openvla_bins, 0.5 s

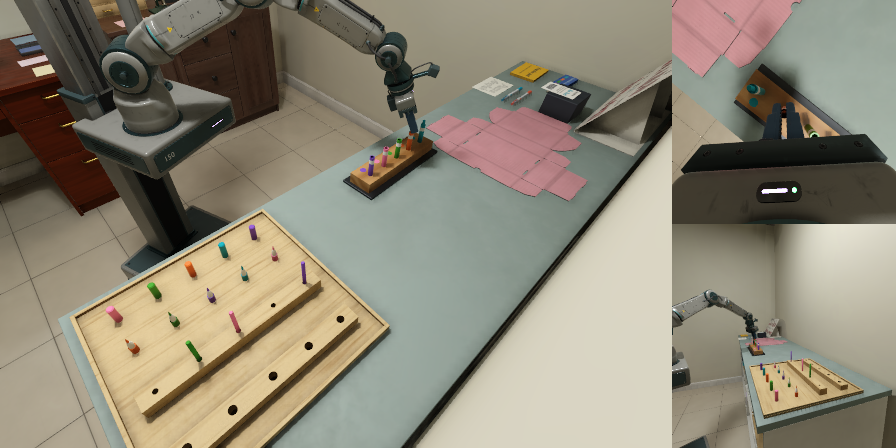R 222 -277 997, 39 64 67, -4 74 -68, 6. Camera 657, 2 -68 -73

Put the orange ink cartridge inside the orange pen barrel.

128 128 129 128 128 128 52
